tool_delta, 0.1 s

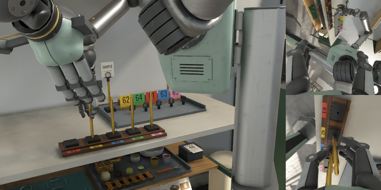R -222 388 1135, 0 100 1, -60 0 80, 7, tips 0 -9 145, 23 23 147, 0 15 145, -23 22 146. L -109 77 537, 17 47 87, -9 -87 49, 126, tips 0 76 145, 23 -74 147, 0 -74 147, -23 -74 147. Base. Camera 527, -1 27 96, 100 3 0

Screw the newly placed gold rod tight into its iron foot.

R501499500501501527493t500510496i500500500m500489496r500500500 L500500500i500500500m500500500r500500500 B500500500
